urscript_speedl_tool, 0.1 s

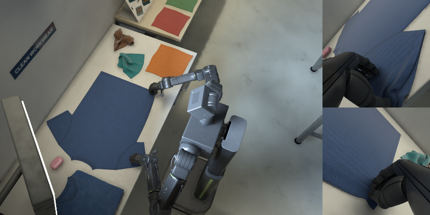R -3 1828 1138, 0 100 0, -92 0 39, 0, tips 14 35 102, 18 48 105, 6 48 104, -10 42 102, -23 44 92. L -93 1828 627, -1 100 0, 88 1 -48, 50, tips 12 -8 105, 17 -70 106, 3 -71 105, -11 -71 102, -23 -73 92. Base. Camera 2641, 3 87 49, 100 -3 0

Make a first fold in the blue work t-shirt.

speedl(in_tool([0.000, 0.000, 0.000, 0.00, 0.00, 0.00]), a=5) # right
rq_move(255) # right
set_thumb([0.000, 0.000, 0.000]) # right
set_index([0.000, 0.000, 0.000]) # right
set_middle([0.000, 0.000, 0.000]) # right
set_ring([0.000, 0.000, 0.000]) # right
set_little([0.000, 0.000, 0.000]) # right
speedl(in_tool([-0.001, -0.001, 0.004, 0.00, 0.00, 0.00]), a=5) # left
rq_move(123) # left
set_thumb([0.000, -0.020, 0.000]) # left
set_index([0.000, 0.020, 0.000]) # left
set_middle([0.000, 0.020, 0.000]) # left
set_ring([0.000, 0.020, 0.000]) # left
set_little([0.000, 0.020, 0.000]) # left
set_base([0.000, 0.000, 0.00])
